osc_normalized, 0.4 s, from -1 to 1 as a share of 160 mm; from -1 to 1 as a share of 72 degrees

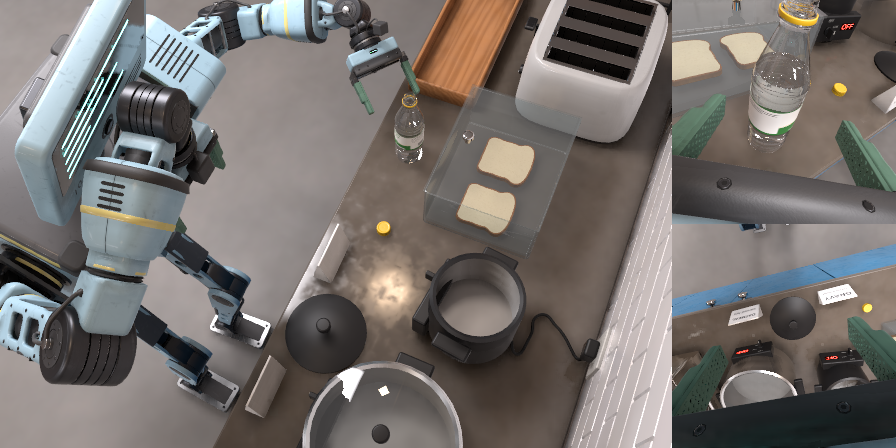R 298 10 472, 0 0 -100, 0 100 0, 110. L 401 510 139, 70 -57 -42, -63 -77 0, 101. Camera 781 -331 1367, -26 37 -89, 90 42 -9

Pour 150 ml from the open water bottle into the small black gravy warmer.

[0.000, 0.000, 0.000, 0.000, 0.000, 0.000, -1.00, 0.080, -0.031, -0.081, 0.000, 0.000, 0.000, -0.84]
